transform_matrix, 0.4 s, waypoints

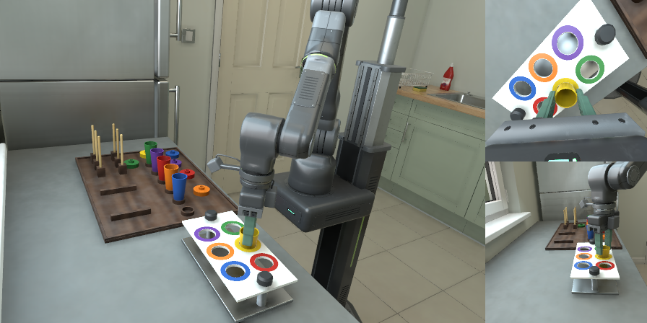R 464 265 87, 0 0 -100, -62 -78 0, 40. Base. Camera 836 800 523, -49 -78 -39, -86 50 9
matrix: 0.785 -0.620 0.001 0.464 -0.620 -0.785 -0.001 0.265 0.001 0.000 -1.000 0.087; gripper: 0.040
base: 0.000 0.000 0.000

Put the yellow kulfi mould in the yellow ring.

matrix: 0.785 -0.620 0.002 0.464 -0.620 -0.785 -0.001 0.266 0.002 0.000 -1.000 0.085; gripper: 0.056
